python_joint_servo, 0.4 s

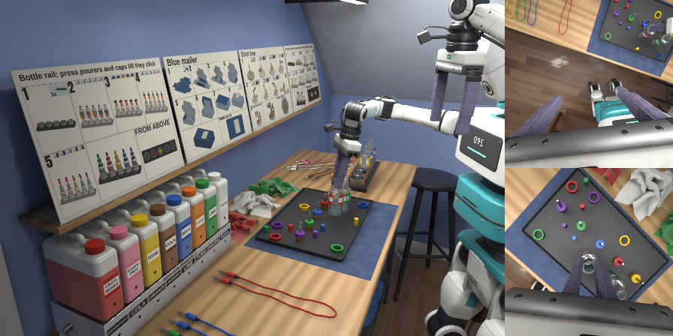R joints 96 40 -86 99 88 -90 50, 511 -172 1038, 17 3 -99, 15 -99 0, 24. L joints 148 34 -98 87 -41 115 -118, 331 172 1338, 0 0 -100, 0 -100 0, 128. Torso joints 403. Base. Camera 782 1085 1548, 2 -94 -34, -100 -2 0
right.servo_j([1.678, 0.700, -1.507, 1.730, 1.541, -1.576, 0.876])
right.gripper.move(0.024)
left.servo_j([2.588, 0.596, -1.712, 1.525, -0.708, 2.014, -2.067])
left.gripper.move(0.128)
torso.move(0.403)
base.move(0.000, 0.000, 0.000)

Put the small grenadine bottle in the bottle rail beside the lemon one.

right.servo_j([1.818, 0.654, -1.433, 1.627, 1.659, -1.727, 0.835])
right.gripper.move(0.013)
left.servo_j([2.586, 0.600, -1.713, 1.537, -0.709, 2.008, -2.064])
torso.move(0.406)
